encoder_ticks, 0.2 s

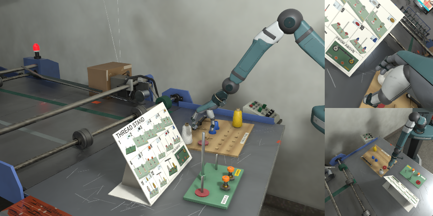R joints 32 37 111 -5 5, 554 -282 147, 3 4 -100, 82 -58 0, 64, tips 15 7 125, 24 86 125, 6 86 125. Torso joints 803. Base. Camera 1010 1162 757, -17 -93 -32, -98 18 -2
2407,2469,3308,1995,2103,64,15,7,125,24,86,125,6,86,125,803,0,0,2048

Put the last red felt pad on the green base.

2470,2510,3274,1984,2110,64,15,7,125,24,86,125,6,86,125,803,0,0,2048
